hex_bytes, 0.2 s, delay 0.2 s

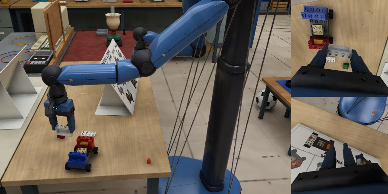R -27 620 1368, 0 100 -1, 56 -1 -83, 23. L -312 611 845, 1 100 4, -97 0 23, 63. Base. Camera 737, 0 49 87, 100 -1 0

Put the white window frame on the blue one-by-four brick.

800800800800800800C0A8008008008008008007027FC811810
